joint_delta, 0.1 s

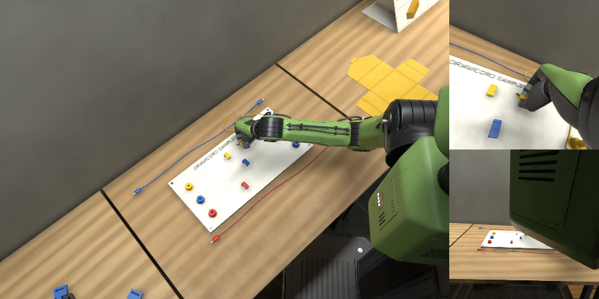R joints -2 28 112 -84 63, 462 -350 29, 11 8 -99, 61 -80 0, 1, tips 16 36 124, 16 60 126, 7 44 68, -10 41 60. Torso joints 717. Base. Camera 369 298 1104, 12 -49 -86, -99 -13 -6

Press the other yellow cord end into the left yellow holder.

R500499500500499499t500501500i500499500m500500499r500500500 B500500500
